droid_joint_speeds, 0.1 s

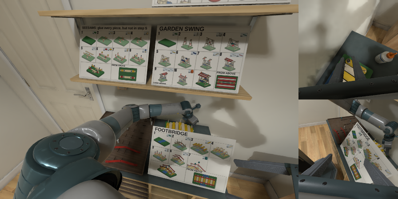R joints 53 44 -40 143 -87 78 -3, 393 -61 344, -1 71 -71, 100 1 0, 113. L joints 54 32 -63 84 -132 64 24, 773 185 78, 46 -18 -87, -37 -93 0, 25. Torso joints 821. Base. Head 42 36. Camera 121 58 742, 60 54 -59, 67 -74 0

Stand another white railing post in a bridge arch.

[0.00, 0.00, 0.00, 0.00, 0.00, 0.00, 0.01, 0.12, 0.07, 0.25, 0.08, 0.51, 0.10, 0.30, 0.17, 0.80, 0.000, 0.000, 0.000, 0.00, 0.00, 0.00]
